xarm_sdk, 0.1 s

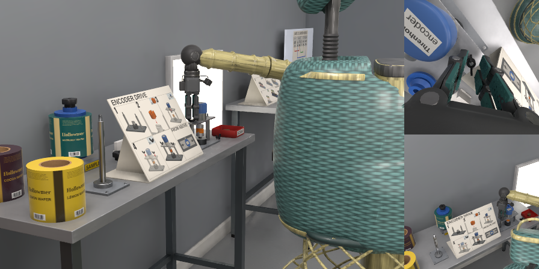R 590 -503 148, 0 1 -100, -36 93 1, 25. Camera 16 1579 519, 24 -95 -21, -97 -25 0
arm.set_servo_cartesian([589.5, -502.7, 147.6, 179.4, 0.3, -158.6])
arm.set_gripper_position(189)

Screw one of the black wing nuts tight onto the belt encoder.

arm.set_servo_cartesian([589.4, -503.1, 144.0, 179.6, 0.3, -158.9])
arm.set_gripper_position(8)
